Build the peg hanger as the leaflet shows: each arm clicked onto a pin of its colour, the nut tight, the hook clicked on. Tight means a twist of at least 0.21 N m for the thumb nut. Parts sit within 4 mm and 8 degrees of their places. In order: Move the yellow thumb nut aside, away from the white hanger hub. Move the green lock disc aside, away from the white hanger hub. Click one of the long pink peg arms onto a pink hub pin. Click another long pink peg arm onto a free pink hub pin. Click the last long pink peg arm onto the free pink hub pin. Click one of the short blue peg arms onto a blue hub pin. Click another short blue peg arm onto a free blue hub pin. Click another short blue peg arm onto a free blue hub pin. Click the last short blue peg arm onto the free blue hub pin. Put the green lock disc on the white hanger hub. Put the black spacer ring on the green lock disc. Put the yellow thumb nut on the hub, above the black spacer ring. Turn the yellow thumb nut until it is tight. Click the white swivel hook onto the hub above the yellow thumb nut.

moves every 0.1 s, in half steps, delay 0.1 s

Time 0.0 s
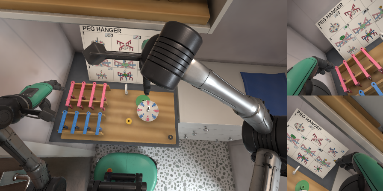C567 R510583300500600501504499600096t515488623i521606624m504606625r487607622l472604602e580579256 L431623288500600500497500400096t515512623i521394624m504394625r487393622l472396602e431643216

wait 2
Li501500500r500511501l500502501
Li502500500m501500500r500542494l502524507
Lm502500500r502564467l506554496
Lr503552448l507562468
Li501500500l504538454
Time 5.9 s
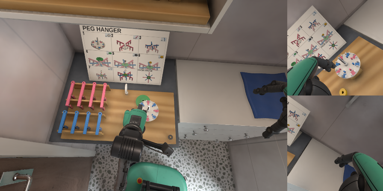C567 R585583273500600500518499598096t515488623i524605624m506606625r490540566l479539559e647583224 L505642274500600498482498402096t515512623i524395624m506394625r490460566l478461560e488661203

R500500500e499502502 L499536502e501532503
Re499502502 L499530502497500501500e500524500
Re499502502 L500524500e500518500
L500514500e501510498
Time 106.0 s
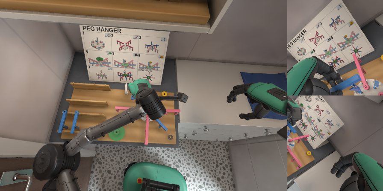C567 R581599281501600500466500594040t515519624i523574625m507574625r490541566l478539560e643542193 L512634303493600497528499404007t515465624i525445625m507443625r490457556l478458551e455619248

L563522520501444503500e568408560
L547530518501452503500e561430541
L539540515502466501500e554464527
L527556507500480500500e535486515
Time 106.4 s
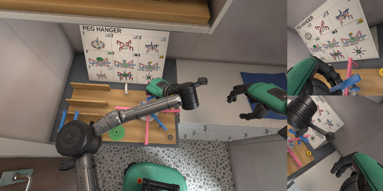C567 R581599281501600500466500594040t515519624i523574625m507574625r490541566l478539560e643542193 L526640307493600494561500421007t515465624i525445625m507443625r490457556l478458551e468605257

L515564504500490500500e519496506
L506554502501494498500e507492503
L501542498t504480493i496511496e504492502
L501522498e500496500
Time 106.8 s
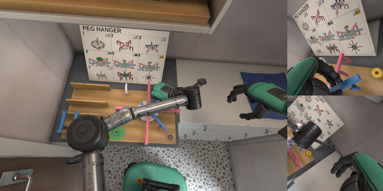C567 R581599281501600500466501594040t515519624i523574625m507574625r490541566l478539560e643542193 L529653308494600494568500426007t515465624i525445625m507443625r490457556l478458551e471604258

L500504500500500500500e500494500
hold
hold
L501500498503496497500
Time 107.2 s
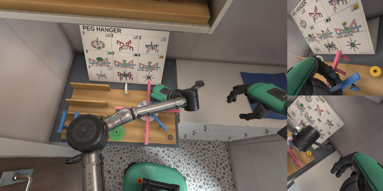C567 R581599281501600500466501594040t515519624i523574625m507574625r490541566l478539560e643541193 L529654308494600494568500426007t515465624i523444626m507443625r490457556l478458551e471603258

L500500496505492493500
L500500496505492493500
L500502496504494495500
L499504497503496497500t503481493
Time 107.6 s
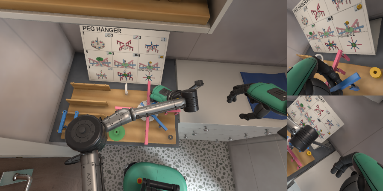C567 R581599281501600500466500594040t515519624i523574625m507574625r490541566l478539560e643541193 L529654307498600497571499430007t515465624i523444626m507443625r490457556l478458551e469604258

L500506500
L500508500
L501508498
L501508498
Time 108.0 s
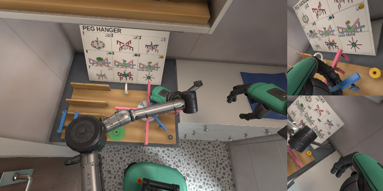C567 R581599281501600500466500594040t515519624i523574625m507574625r490541566l478539560e643541193 L529656307499600498572499431007t515465624i523444626m507443625r490457556l478458551e469605258

L500508500
hold
hold
hold
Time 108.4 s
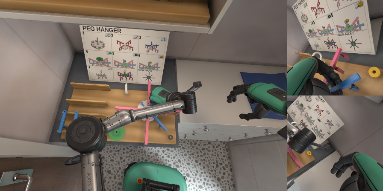C567 R581599281501600500466500594040t515519624i523574625m507574625r490541566l478539560e643541193 L529657307499600498572499431007t515465624i523444626m507443625r490457556l478458551e469605258

L499502497503498497500t504478491i498513494m498510495
L497504497508496492500t505468485i497518492m498515493
L497504497512496488500t505467483i496519491m498516492
L497502497514498482500t505466483
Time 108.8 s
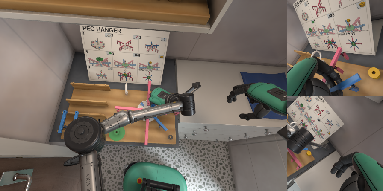C567 R581599281501600500466500594040t515519624i523574625m507574625r490541566l478539560e643541193 L529658307504600503574499432006t515465624i527446625m505444625r490457556l478458551e467606257

L495504496518500479500i493517492
L494506493521502476500
L495506491518500477500t508464482
L498506490515500480500
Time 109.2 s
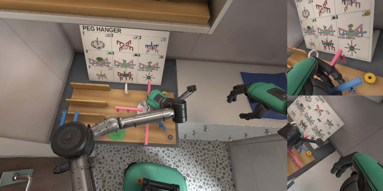C567 R581599281501600500466501594040t515519624i523574625m507574625r490541566l478539560e643541193 L529658308519597517573497432005t513467624i529448625m501445623r490457556l478458551e458608253

L498506490510500487500i491516492m504513495
L499506493502500494500
L502504496492500509500t509463482i493519491
L504500502480498522500t507464482i500519491e540486524
